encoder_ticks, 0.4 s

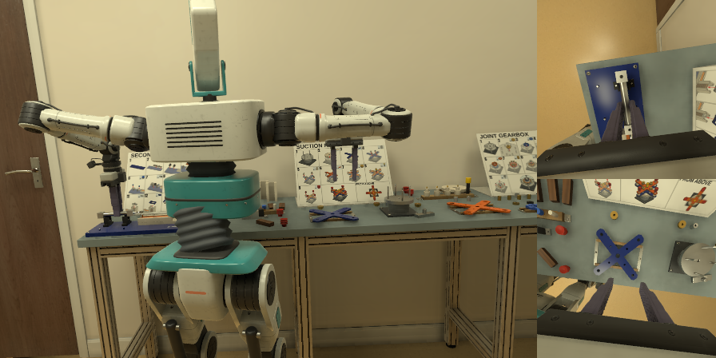R joints 80 80 -69 117 -86 101 -156, 369 -384 168, 0 0 -100, 23 -97 0, 60. L joints 57 117 -80 129 -90 66 -64, 218 481 65, 0 -1 -100, 97 23 0, 15. Torso joints 370. Base. Camera -1052 -458 434, 95 24 -18, 24 -97 -5
2961,2961,1261,3378,1065,3195,269,60,2697,3385,1143,3517,1021,2794,1325,15,370,0,0,2048

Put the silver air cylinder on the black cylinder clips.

2962,2962,1261,3378,1066,3195,268,60,2687,3374,1128,3516,1000,2776,1339,0,370,0,0,2048
